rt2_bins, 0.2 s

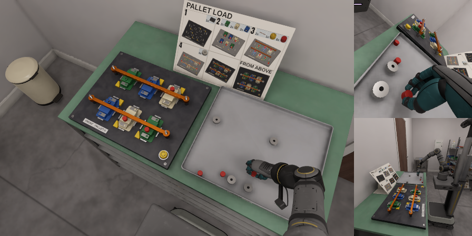R 421 -79 50, 0 0 -100, 27 96 0, 12, tips 12 27 104, 20 51 106, 5 52 105. Base. Camera 162 25 869, 36 26 -90, 47 -88 -7

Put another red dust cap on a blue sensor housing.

0 128 128 128 128 128 130 255 128 128 128 128 128 128 128 128 128 128 128 128
